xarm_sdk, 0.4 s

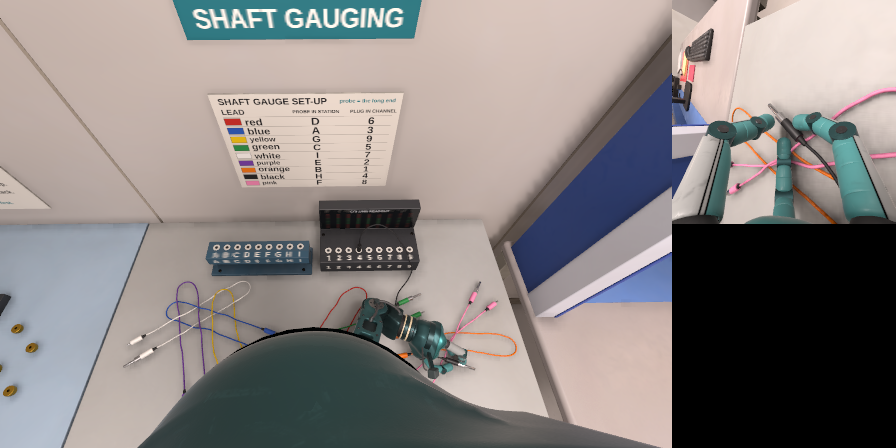R 202 -336 881, -41 -64 -64, 36 54 -77, 26, tips 0 -22 153, 18 10 152, -18 11 152. Base. Camera 99 -13 1728, 55 -11 -83, -20 -98 0
arm.set_servo_cartesian([202.2, -335.8, 880.7, -130.0, 0.4, 147.0])
arm.set_gripper_position(150)
arm.move_thumb(0.0, -21.9, 152.6)
arm.move_index(18.1, 10.5, 152.2)
arm.move_middle(-18.3, 10.6, 152.4)
base.move(0.0, 0.0, 0.0)

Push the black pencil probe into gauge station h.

arm.set_servo_cartesian([199.7, -335.9, 876.2, -130.2, -0.1, 146.9])
arm.set_gripper_position(0)
arm.move_thumb(0.0, -5.0, 148.7)
arm.move_index(0.7, -0.1, 146.0)
arm.move_middle(-0.8, 0.0, 146.1)
base.move(-0.1, 0.0, 0.0)
